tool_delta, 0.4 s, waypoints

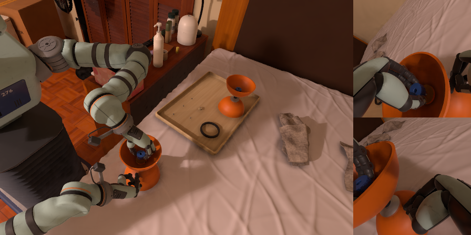R -75 635 313, 21 46 87, 86 33 -38, 0, tips 18 37 67, 15 39 104, 5 37 62. L -60 561 349, 0 100 1, -98 0 19, 20, tips 13 -21 105, 18 -54 105, 4 -54 105. Base. Camera 687, 7 74 67, 100 -9 0

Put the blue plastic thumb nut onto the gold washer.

R498501503500500500500t500500501i498509503m500500500 L500499504500500500485t500493499i500504499m500503499 B500500500
